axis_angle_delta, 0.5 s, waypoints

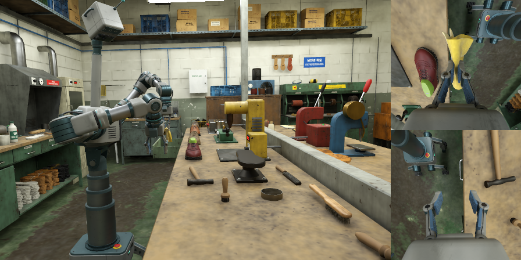R 407 -376 1017, -1 38 -93, 100 0 -1, 60. L 399 64 1056, 0 0 -100, -100 0 0, 6. Base. Camera 589 -1519 1242, -1 99 -12, 100 1 -3

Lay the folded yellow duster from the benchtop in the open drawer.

right position: 0.0 0.0 0.0
left position: 0.0 0.0 0.0; gripper: 0.6
base: -4.7 16.0 0.0
